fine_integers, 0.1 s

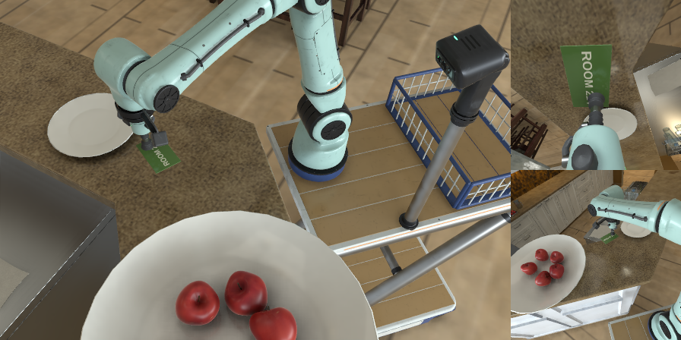R 715 81 123, 0 0 -100, 85 52 0, 0. Camera 680 713 817, -17 -59 -79, -96 28 0
71498,8131,12276,-15373,-27329,-30,0

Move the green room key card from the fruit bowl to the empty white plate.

74005,3556,11497,-15389,-27352,3,0
